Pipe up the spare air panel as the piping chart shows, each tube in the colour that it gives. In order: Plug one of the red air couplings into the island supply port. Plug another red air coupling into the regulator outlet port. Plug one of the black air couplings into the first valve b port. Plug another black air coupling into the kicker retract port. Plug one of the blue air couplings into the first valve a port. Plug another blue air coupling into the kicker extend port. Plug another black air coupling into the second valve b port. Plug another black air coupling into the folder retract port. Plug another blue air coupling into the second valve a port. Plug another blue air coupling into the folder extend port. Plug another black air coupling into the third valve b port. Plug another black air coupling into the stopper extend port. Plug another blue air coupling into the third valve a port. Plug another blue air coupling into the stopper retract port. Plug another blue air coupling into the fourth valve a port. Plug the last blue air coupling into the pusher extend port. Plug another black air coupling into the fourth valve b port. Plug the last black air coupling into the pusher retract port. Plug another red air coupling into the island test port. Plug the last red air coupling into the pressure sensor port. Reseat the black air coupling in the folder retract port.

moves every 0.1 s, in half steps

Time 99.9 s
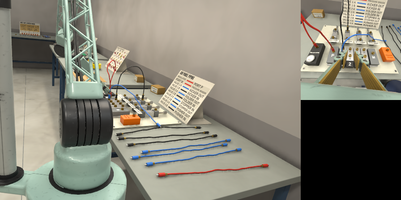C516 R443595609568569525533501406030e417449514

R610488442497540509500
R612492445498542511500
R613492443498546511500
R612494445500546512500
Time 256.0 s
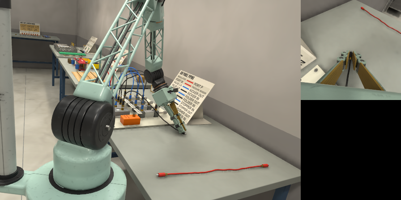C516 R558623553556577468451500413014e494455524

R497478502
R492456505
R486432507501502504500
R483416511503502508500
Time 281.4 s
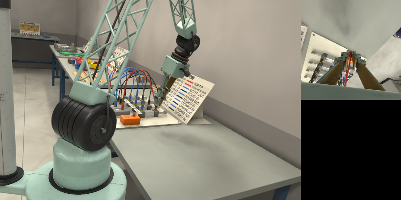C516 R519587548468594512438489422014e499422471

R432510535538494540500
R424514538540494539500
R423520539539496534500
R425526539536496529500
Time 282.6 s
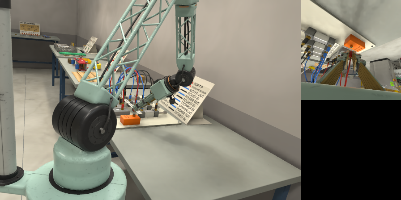C516 R495602560439568540445500417014e518436488

hold
hold
hold
R500504500
R501508502
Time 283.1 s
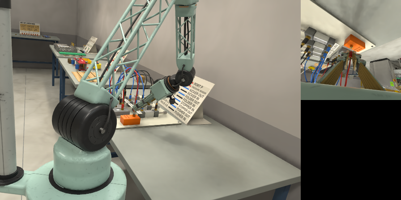C516 R495602560439568540445500417014e518437488

R501510502
R501510502
R500510500
R500512500
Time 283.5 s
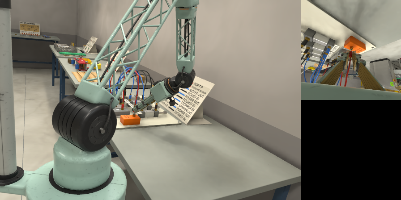C516 R495605560439568540445500416014e519438490

R500512500
R500510500
R500512500
R500514500
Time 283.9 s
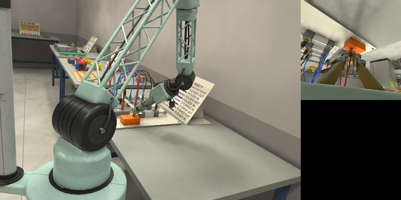C516 R495607560439568541445500417014e520440491

R500518500
R498520501
R498520501
hold
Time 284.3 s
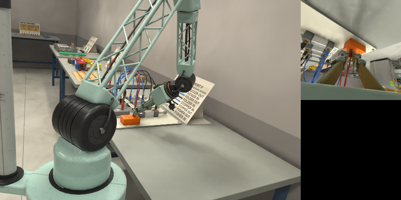C516 R496608560438567541445500417014e522441493

hold
hold
R498506501
R498500501
R498498501
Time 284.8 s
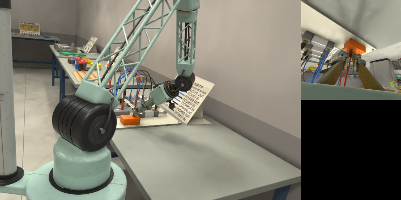C516 R496608560439568540445500417014e521441492

R498498501500500500500
hold
hold
R500498500500500500511
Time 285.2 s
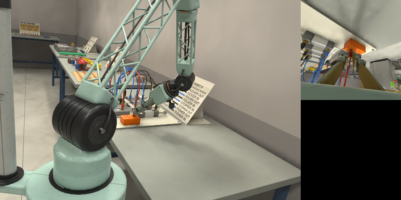C516 R496608560439568540445500417014e521440492

hold
R500500500
hold
R505492497
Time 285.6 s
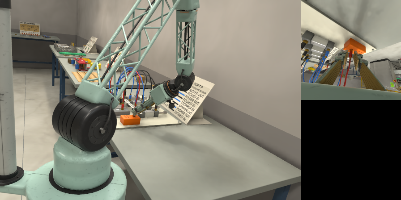C516 R496608560439568540445500417025e521440492

R517478489
R530462480
R540448474501500502500
R547432466501500502540
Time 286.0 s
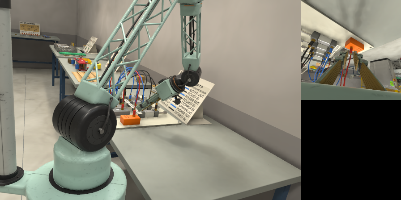C516 R501600557439568541444501417025e520435484

R553416465498498501540
R553404465498498501540
R550402467498498501540
R547406469498498501530
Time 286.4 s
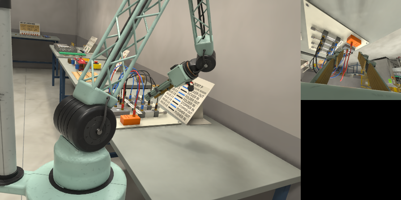C516 R514577548439568541444500417072e515426467

R542412473
R537422476
R532432479
R526446485
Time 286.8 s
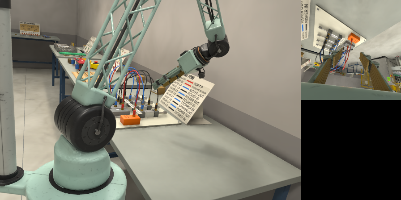C516 R522561543440569541444500417081e509420455

R519458490
R512474492
hold
hold
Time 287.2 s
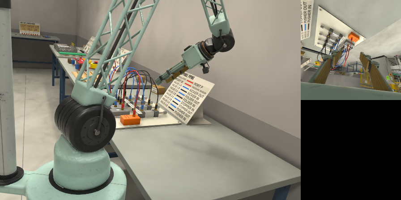C516 R524556541439568540445500417081e508419452

hold
hold
R507508514500500500460
R515518531
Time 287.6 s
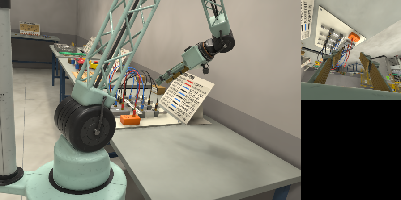C516 R526557543439568540445500417081e509419453

R525530548502498499500
R530534560503494498500
R537544574502492496460
R542550585501490497469
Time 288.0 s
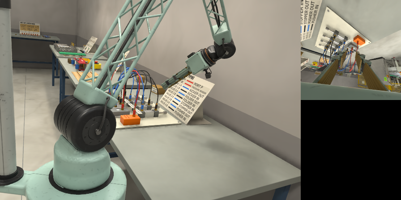C516 R533565557437569536451500413035e519427466

R545554590502488496500
R544554593502486496500
R540556593505486497500
R534562592505486497500
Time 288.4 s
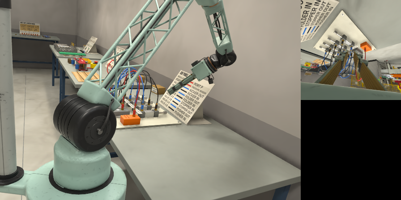C516 R542578578434570527463500407025e532443486

R523568590503486498500
R508574585503488498500
R486578569502488499500
R465574552502490499500
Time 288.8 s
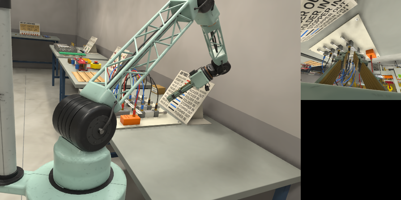C516 R542594594431570517475499403025e540462506

R454568535502496499500
R450556519502500499500
R454544511
R462536508
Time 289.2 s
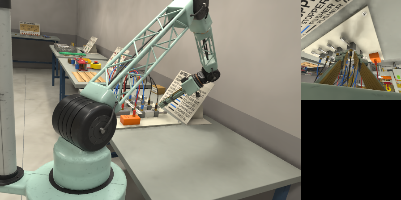C516 R533605599430570516477499403025e538468515

R472528504
R481518503
R491508501
R497502502
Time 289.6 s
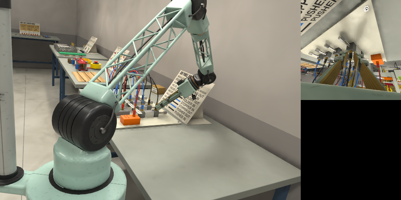C516 R528609600431570517476500403025e536469517

R500500500
hold
R500500500500500500475
hold
hold
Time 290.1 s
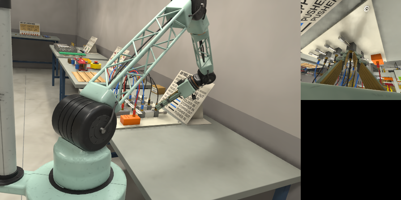C516 R528609600431570517476500403015e536469517

hold
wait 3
R500502500
R500506500
R500510500
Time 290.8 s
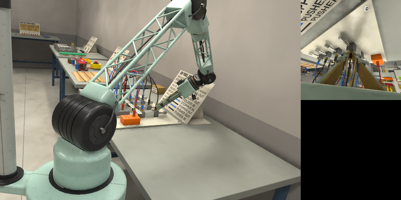C516 R528609600431570517476500403013e536469517

R500512500
R500512500
hold
hold
R500504500
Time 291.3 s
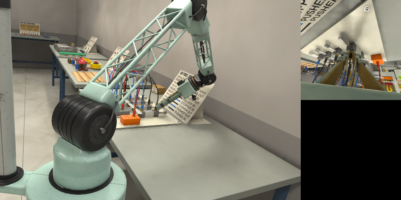C516 R528610600430569517476500403013e537469517

R500498500
R500496500
hold
hold
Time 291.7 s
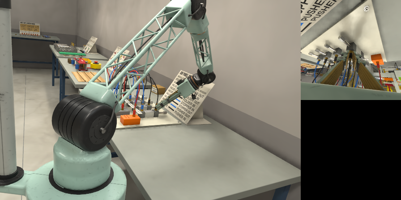C516 R528609600431571517476500403014e535468517

hold
hold
R502494499
hold
hold
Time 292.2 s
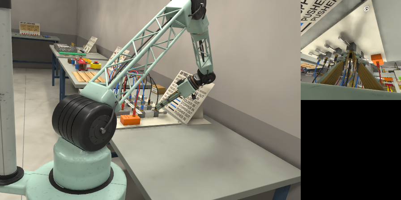C516 R528609600431571517476500403014e535468517

R503494501
R503492501
hold
hold
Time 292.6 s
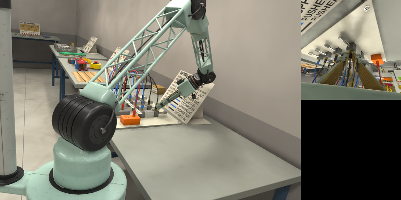C516 R528609600431571516477499403014e535468517

hold
R502488499
R502482499
R502476499
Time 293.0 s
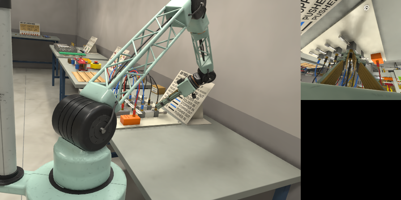C516 R528607600431570517476500403014e535467516

R502480499
R500484500
R500486500
R500492500
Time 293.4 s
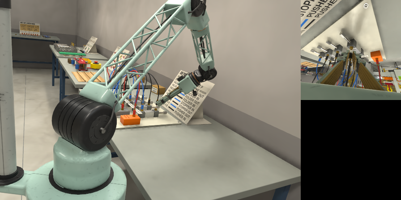C516 R528603600431570517476500403013e534465514

hold
hold
hold
hold
R500502500
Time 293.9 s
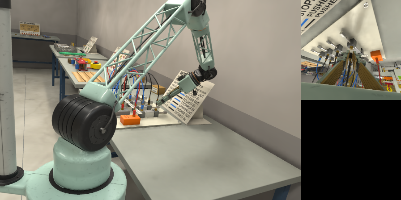C516 R528603600431570517476500403013e534465514

R498504501
hold
R500500500
hold
